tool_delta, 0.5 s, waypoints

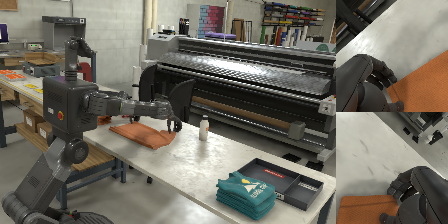R 78 762 1911, 0 100 -1, 66 0 75, 35, tips 15 22 124, 21 72 125, 4 72 125, -12 72 122, -27 74 109. L -200 761 2058, 0 100 0, -66 0 -75, 34, tips 15 -22 125, 21 -71 125, 4 -72 125, -12 -72 122, -28 -74 109. Base. Camera 778, 2 31 95, 100 -6 0

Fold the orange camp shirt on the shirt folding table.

R500499505500500500493t500506500i500496500m500495500r500495500l500496500 L499501505500500500492t500494500i500505500m500505500r500506500l500505500
